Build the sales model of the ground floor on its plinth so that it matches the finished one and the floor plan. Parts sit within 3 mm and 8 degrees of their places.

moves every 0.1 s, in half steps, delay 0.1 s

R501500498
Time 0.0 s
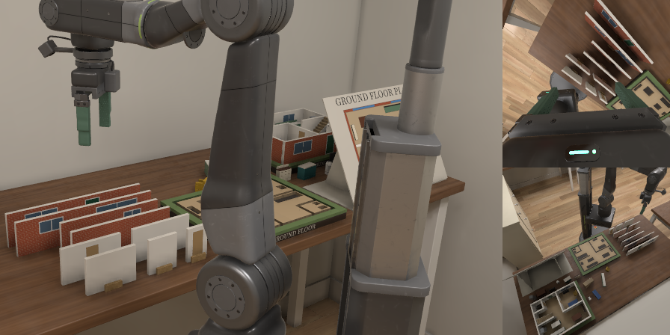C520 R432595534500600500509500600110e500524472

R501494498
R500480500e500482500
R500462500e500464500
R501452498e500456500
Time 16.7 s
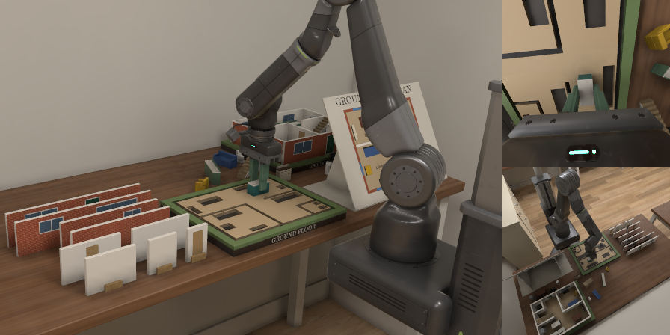C520 R514656628500600500437500577026e552522589

R502498499
hold
hold
hold
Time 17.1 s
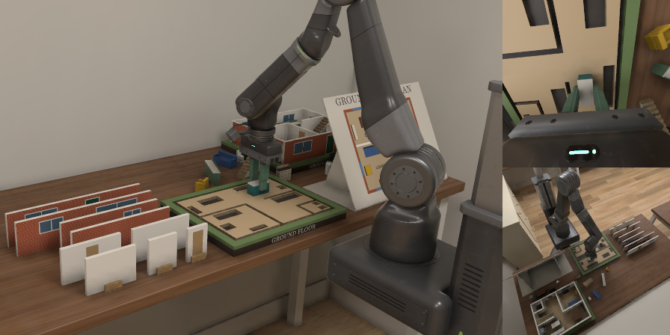C520 R514656628500600500437500577026e552522589

R500500500500500500514
R500500503500500500509
R500502503
hold
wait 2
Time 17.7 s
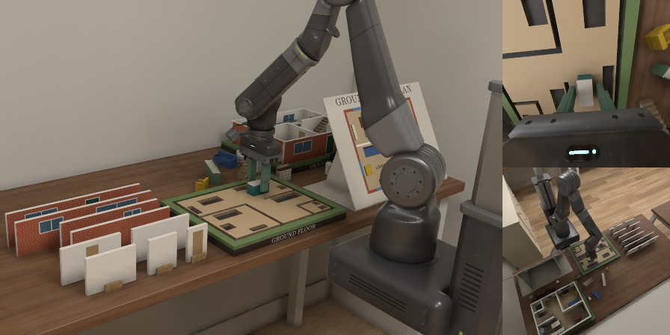C520 R514656628500600500437500577040e551522590

hold
hold
R500480500
R501460502
R507452507
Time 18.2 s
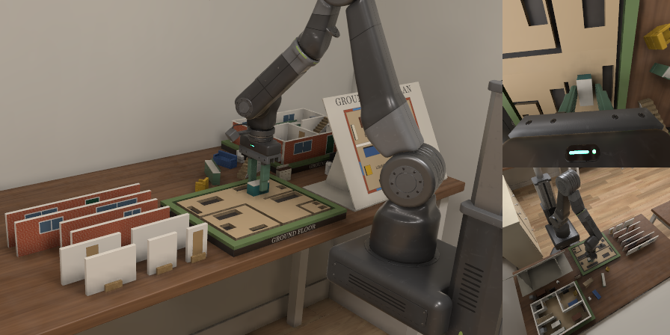C520 R514653629500600500437500577035e554520588

R514454520500500500497
R524466544
R536480568
R543494587500498500500
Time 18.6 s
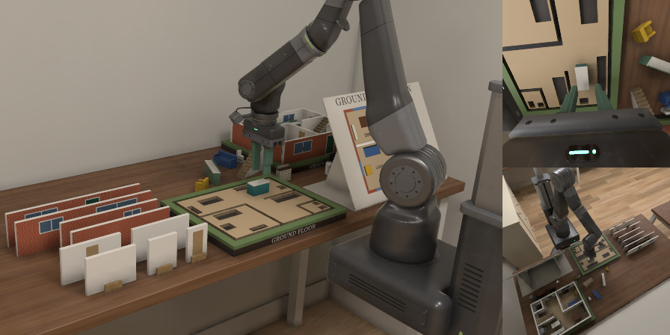C520 R518645635500600500437500577032e560518590

R548504594
R549514596500498500500
R547518589
R542520576
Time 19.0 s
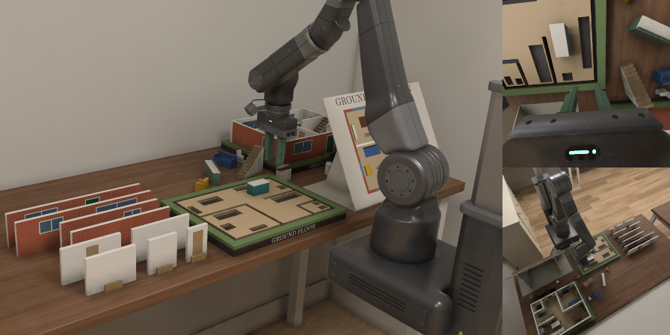C520 R528647655500600499435500576032e560522602

R533516560
R522512541
R515506524
R509502509
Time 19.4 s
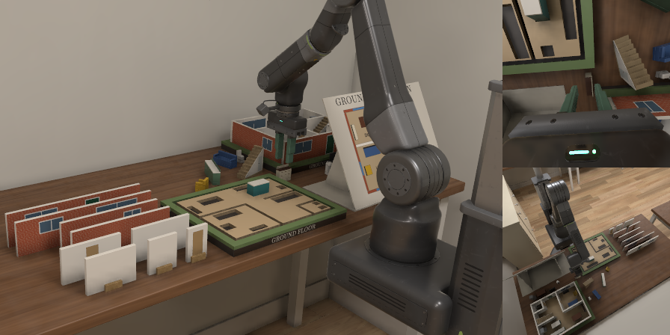C520 R533650666500600500435500576032e560525608

R504500502
hold
hold
R500512500500498500500
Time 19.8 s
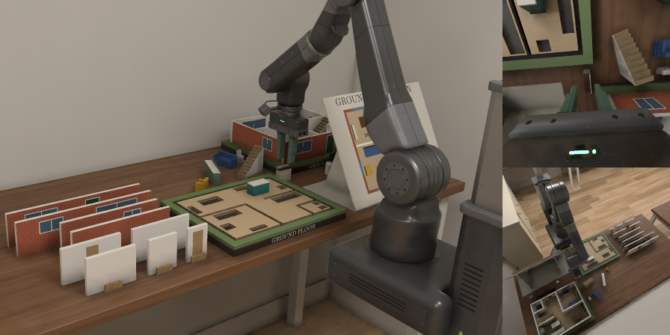C520 R534650668500600500435500576032e560525609

R498526501
R498540501
R499546498
R500536500
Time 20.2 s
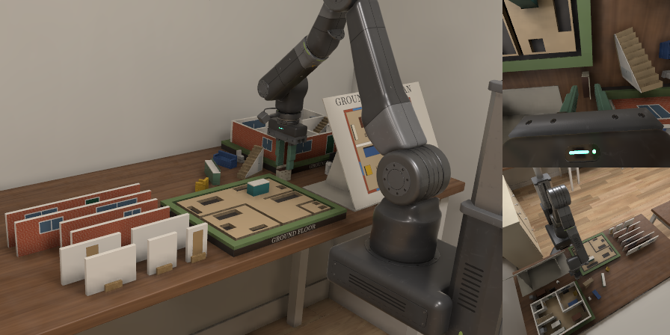C520 R534657668500600500435500576032e558527612

R500522500
R500508500
hold
hold
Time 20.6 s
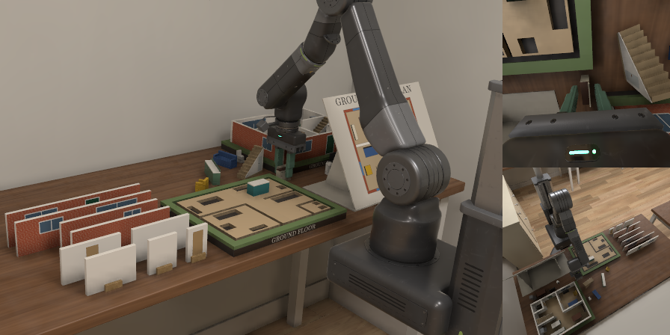C520 R534661669500600500435500576032e555530615

R502500499500500500478
R500500500
hold
hold
hold
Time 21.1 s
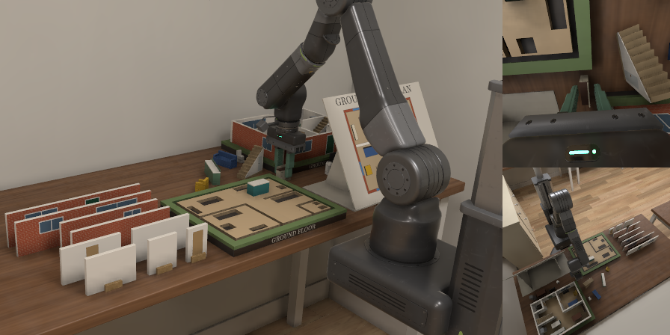C520 R533661669500600500435500576019e555530615

hold
hold
hold
R502498499500500500490
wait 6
R499480498
R497460495500498500500
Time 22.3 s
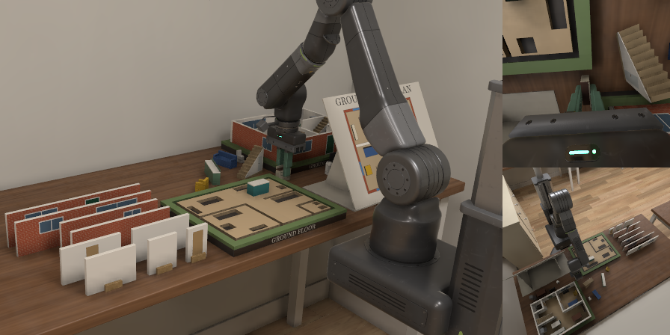C520 R534661669500600500435501576015e555530615

R489448481500488500500
R476450466500478500500
R452458443500462500500
R434466425500450500500
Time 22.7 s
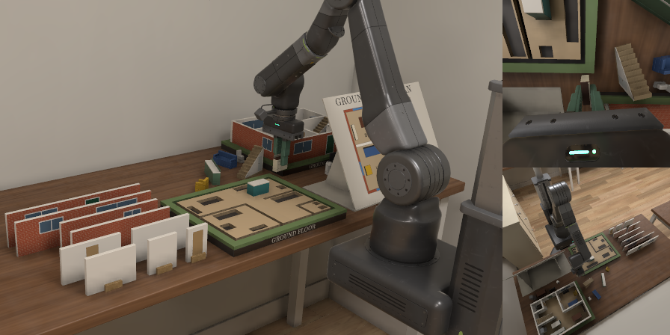C520 R528650662500600500423500564015e558524606

R423474410500444500500
R423478403500440500500
R425486399498440501500
R424490397498440501500
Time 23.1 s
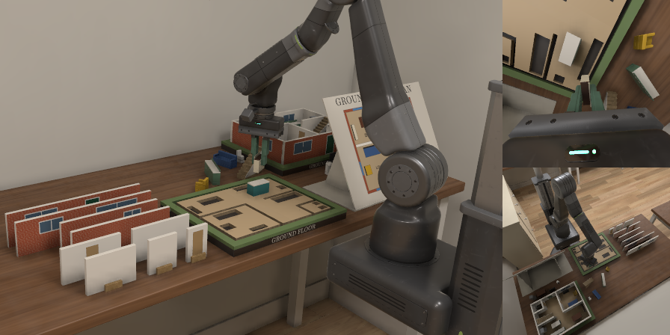C520 R513646645501600501405501531015e555522596

R421496397498438501500
R419502398498438501500
R422506401498440501500
R425508402498440501500
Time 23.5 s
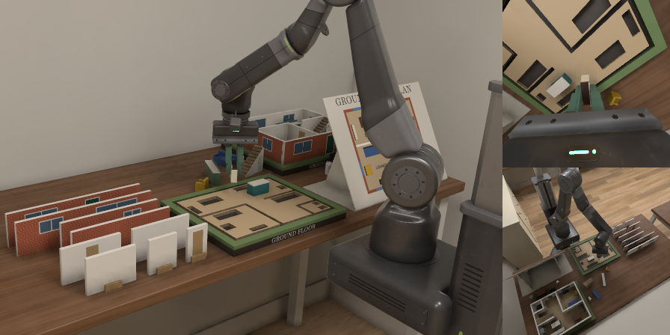C520 R496646623501600500401501486015e550522585

R427510402498440501500
R428512406498444501500
R441518424498454501500
R458522444498466501500
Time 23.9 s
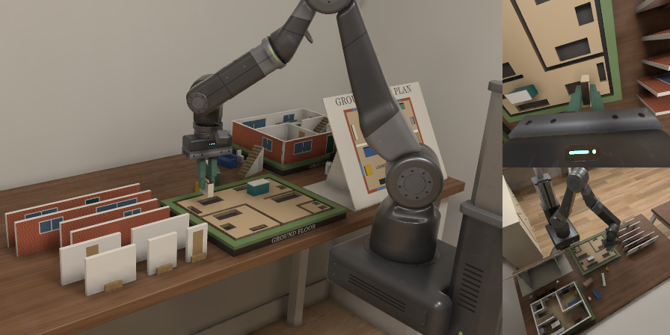C520 R480648603501600500415501447015e542524576

R478522469498482501500
R491518487498492501500
R499512496
R502506499
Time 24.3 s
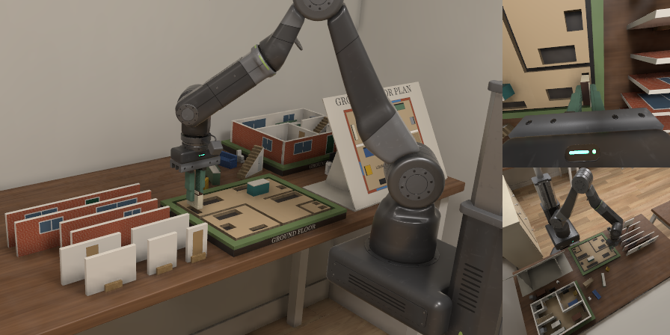C520 R476653597501600500423500436015e536528573

R503502500
hold
hold
R502500499
R502502499
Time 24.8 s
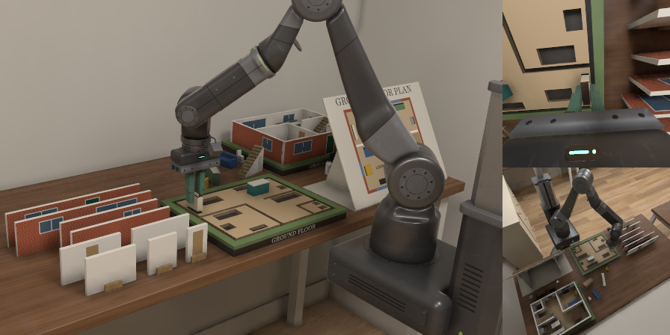C520 R476653597501600499423500436015e535528573

R503504500
R503506500
R503508500
R503508500
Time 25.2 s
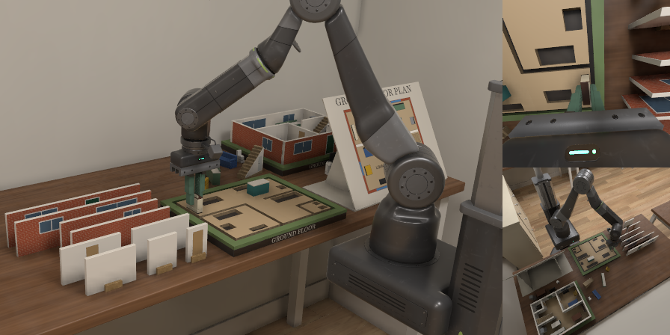C520 R476655597501600499423500436015e535529573

R504508502
R503510500
R501508502
hold
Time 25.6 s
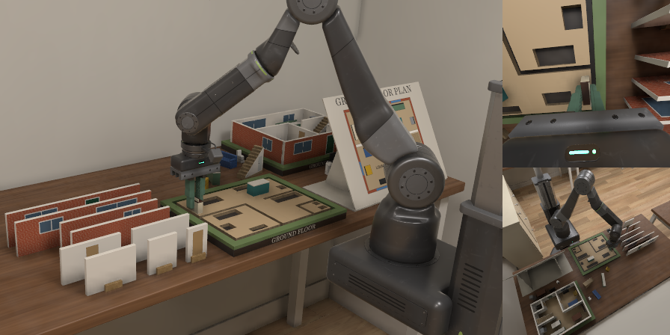C520 R476657597501600500423500436015e533529574

hold
R503498500
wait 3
R502500499500500500515
R502502499500500500509
hold
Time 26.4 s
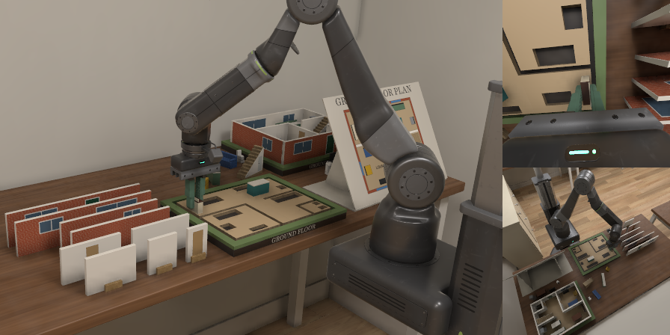C520 R476657597501600500423500436015e533530574

R502502499
R503500500501498502500
R503498500
R503498500500500500500
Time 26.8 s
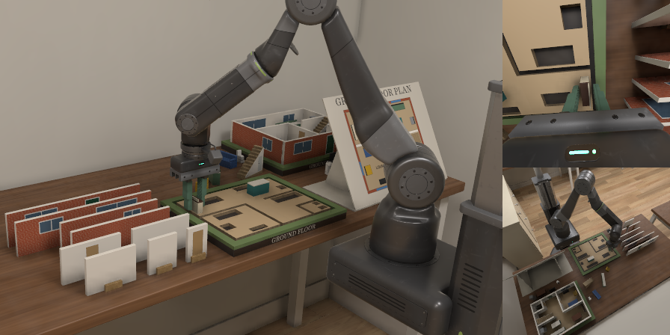C520 R476658597500600500423500436024e533530573

hold
hold
hold
hold
R502474499
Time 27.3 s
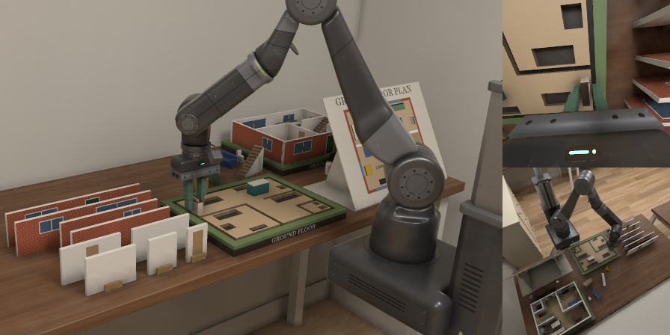C520 R476658597501600500423500436024e533530573

R500450500
R502432506500502500500
R503430515500508500521
R504448536500522500500
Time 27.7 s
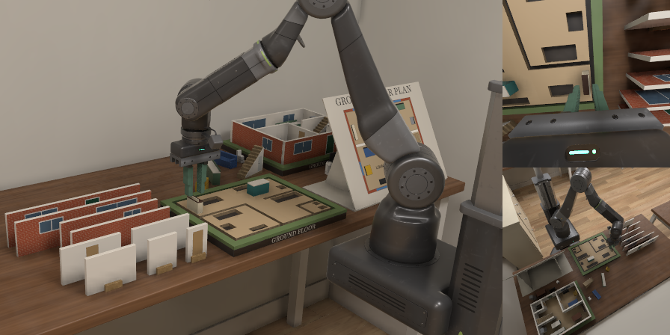C520 R476647598501600500422500437024e538526573

R506476560500538500500
R507496589500556500500
R508504610501570502500
R507516623500576500500
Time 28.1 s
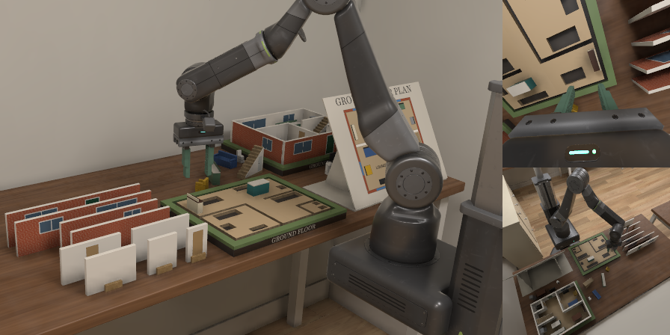C520 R476642612500600500406500466045e541525578

R504524623500574500500
R504534608500564500500
R506538587503552500500
R505534555503534500500
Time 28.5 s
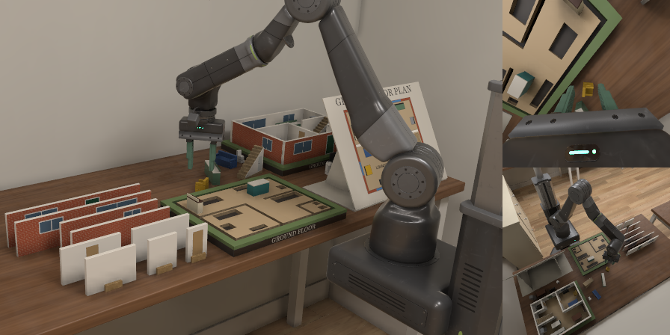C520 R477649637500600499401500516045e536531592

R505524528503518500500
R503510510
hold
R502498499
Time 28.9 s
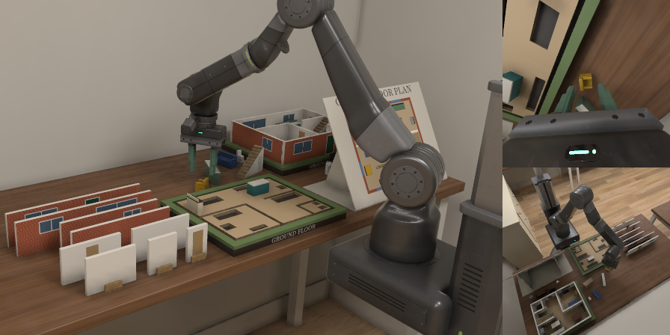C520 R478653643500600500404500528045e533535597

hold
R502500499
R502510499
R503524498
R502534496
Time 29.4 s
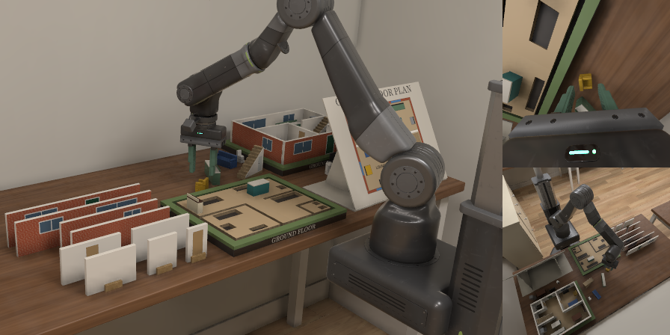C520 R478654643500600501404500528045e532536597

R502536496
R502528496
R503516498
R503506498
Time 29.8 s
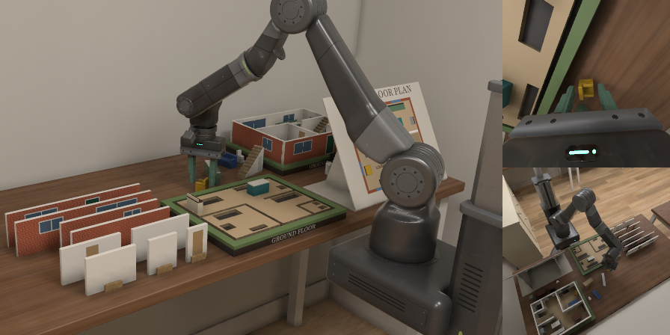C520 R478661642500600500404500528045e529539598

R503502500
hold
R503498500498500501477
R502498499
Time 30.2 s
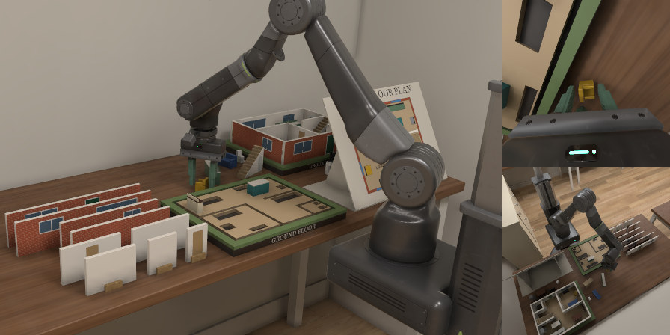C520 R478662642500600501404500528045e529539599

hold
R500500500
hold
hold
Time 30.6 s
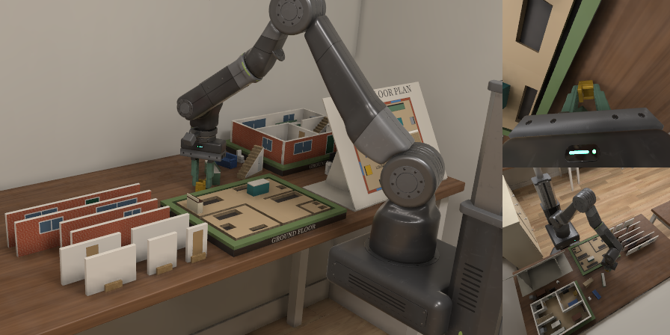C520 R478662642500600500404500528027e529539599

hold
R502500499500500500490
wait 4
R504480495500504500500
R505460489500510500500
R511448470500528500500
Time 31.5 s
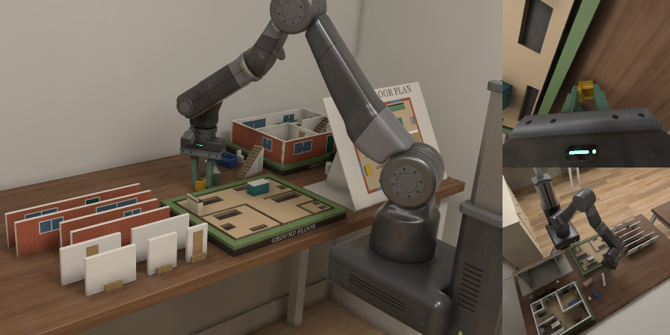C520 R478660641500600500405500530027e529538598

R519452447500550500500
R524464424500572500500
R526476410500586500500
R527482404500592500500
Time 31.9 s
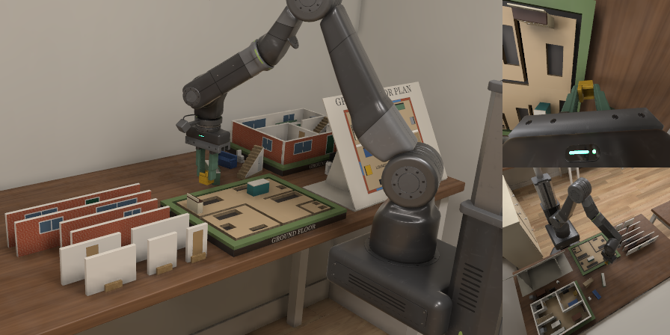C520 R481651629499600500425499566027e536531590

R531484402500596500500
R531486399498596501500
R532488396497596500500
R532492396497596500500
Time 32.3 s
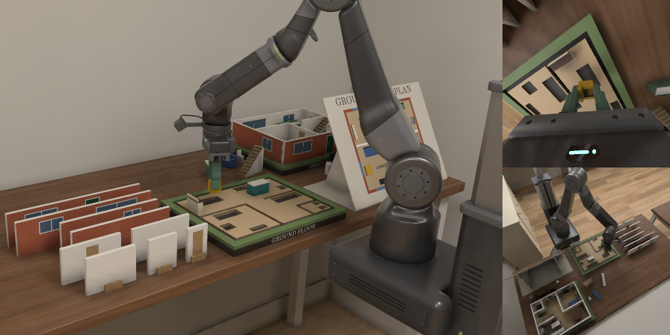C520 R487648607499600501486499599027e544524579

R530496397500596500500
R528500401500594500500
R525504408498586501500
R521514426498570501500
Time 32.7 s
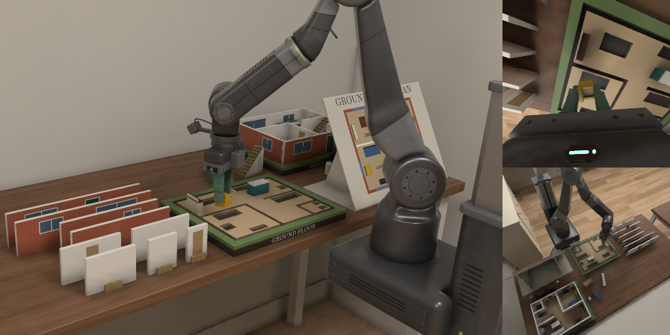C520 R493648586500600501552499585027e550519568

R516520447498550501500
R511522470497528500500
R506518488497512500500
R503512498
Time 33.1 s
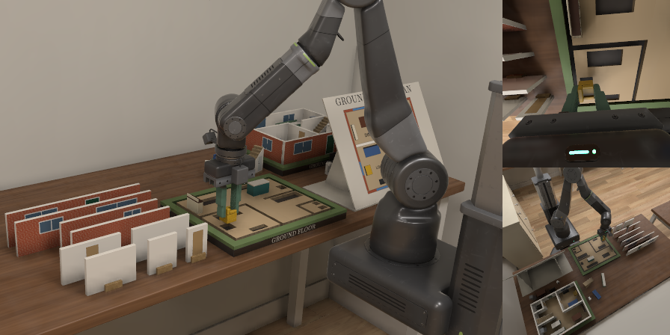C520 R496653576500600500577500564027e550520563

R503508500
hold
hold
hold
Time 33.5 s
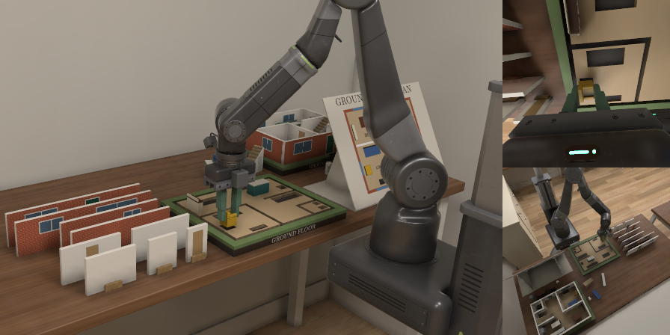C520 R496654575500600500577500564027e549520563

R501502502
R501504504500502500500
R501506504
R500508503
R501512502
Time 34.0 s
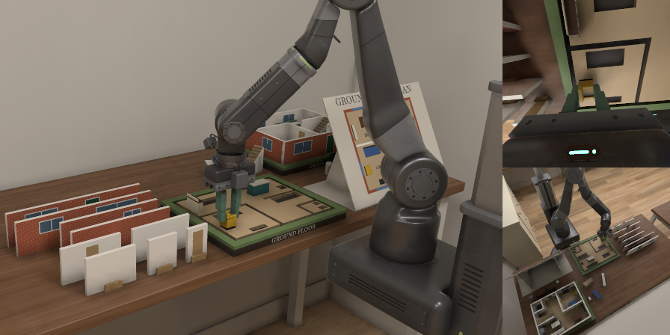C520 R496655576500600500577500563027e548521563

R501512502
R503510500501500502500
R503510500
R503508500
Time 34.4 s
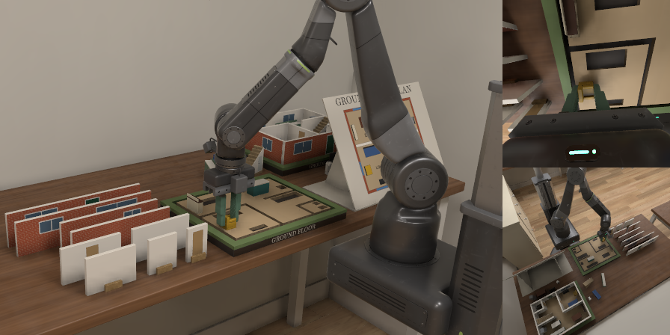C520 R496657576500600500577500563027e546522563

R501498502
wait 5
R503500500500500500514
R501500502500500500509
hold
hold
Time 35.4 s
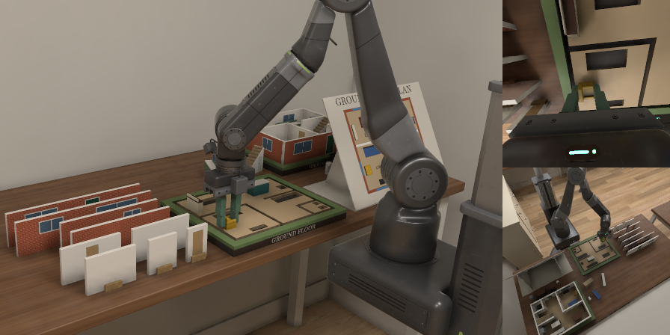C520 R496658576500600500577500564027e546522563

hold
hold
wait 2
R503478500
R504456502
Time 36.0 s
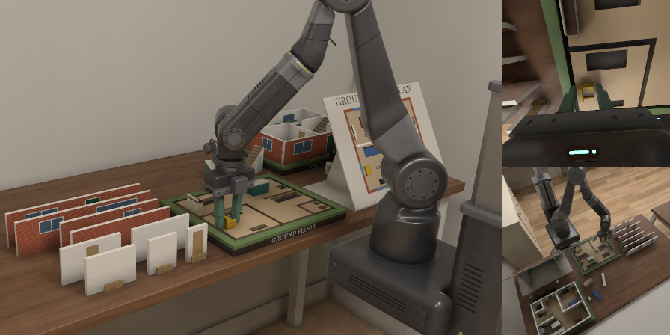C520 R496658576500600500577500563036e545522563

R501442509
R498442521500502500500
R494454551500508500500
R492470582500512500500
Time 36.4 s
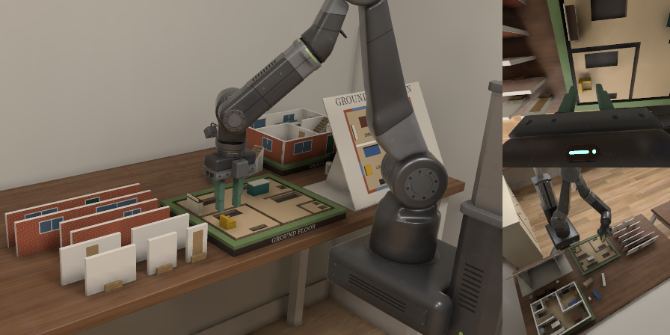C520 R496647578500600500578500563036e554518564

R486480608500514500500
R484484622500514500500
R485488626500516500500
R486492628502516499500
